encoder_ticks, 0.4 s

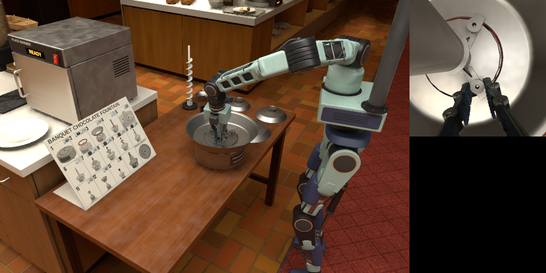R joints -69 76 -59 99 64 56 80, 469 169 139, -3 -22 -97, -100 8 1, 24. Torso joints 447. Base. Camera 151 1313 923, 27 -80 -54, -95 -33 1
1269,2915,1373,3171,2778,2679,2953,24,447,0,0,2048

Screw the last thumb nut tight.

1269,2915,1373,3171,2778,2680,2954,39,447,0,0,2048
